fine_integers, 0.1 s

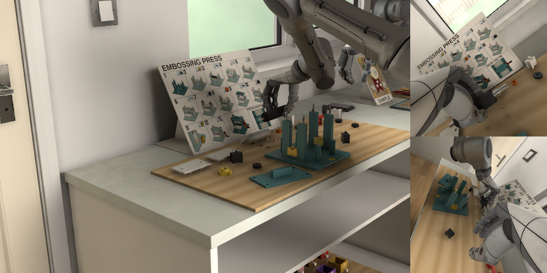R 566 -262 956, 0 0 -100, 50 86 0, 30, tips 15 27 134, 25 74 135, 7 74 135, -11 75 131. L 690 -33 880, 18 0 -98, -98 0 -18, 25, tips 15 -31 134, 25 -72 135, 7 -72 136, -11 -72 132. Base. Camera -283 1229 1281, 69 -67 -29, -70 -71 -3
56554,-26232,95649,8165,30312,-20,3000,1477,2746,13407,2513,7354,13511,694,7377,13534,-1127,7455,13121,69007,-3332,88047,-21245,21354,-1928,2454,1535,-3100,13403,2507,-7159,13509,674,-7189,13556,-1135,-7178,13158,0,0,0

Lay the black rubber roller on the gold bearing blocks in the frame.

56569,-26217,95646,8163,30306,-26,3009,1463,2724,13407,2464,7362,13513,692,7450,13531,-1125,7458,13117,66374,-2899,92755,-21246,21354,-1834,973,1629,-4975,12821,2394,-6114,13226,648,-6524,13330,-1131,-6817,13062,7,-4,-3
